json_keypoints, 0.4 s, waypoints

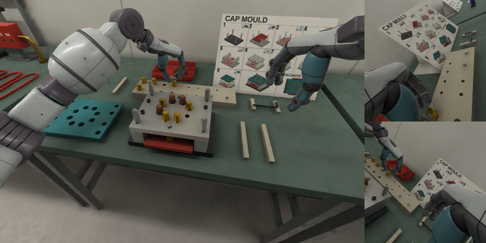R 605 -219 193, 12 2 -99, 98 15 12, 70, tips 22 13 153, 33 103 155, 9 103 154. L 875 78 72, 8 -10 -99, -55 83 -13, 20, tips 22 -37 153, 34 -78 155, 9 -78 154. Base. Camera 260 5 413, 71 4 -70, 6 -100 0
{"right": {"points": [591.5, -220.9, 312.1, 561.2, -225.4, 187.6, 649.5, -211.7, 198.2], "thumb": [21.5, 13.0, 153.2], "index": [33.3, 103.4, 154.6], "middle": [9.3, 103.3, 154.2]}, "left": {"points": [865.7, 90.0, 190.6, 863.8, 94.6, 69.0, 885.9, 61.4, 74.1], "thumb": [21.6, -37.3, 153.0], "index": [33.5, -78.0, 154.8], "middle": [9.1, -77.9, 154.2]}, "base": [0.0, 0.0, 0.000]}

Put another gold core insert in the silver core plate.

{"right": {"points": [591.2, -220.7, 312.1, 560.7, -225.3, 187.6, 649.5, -211.6, 198.2], "thumb": [21.6, 12.6, 153.2], "index": [33.3, 103.6, 154.6], "middle": [9.3, 103.5, 154.2]}, "left": {"points": [865.0, 90.1, 179.6, 864.8, 91.2, 58.5, 882.4, 64.6, 62.5], "thumb": [21.6, -41.3, 153.0], "index": [33.5, -72.4, 154.8], "middle": [9.1, -73.9, 154.2]}, "base": [0.0, 0.2, 0.000]}
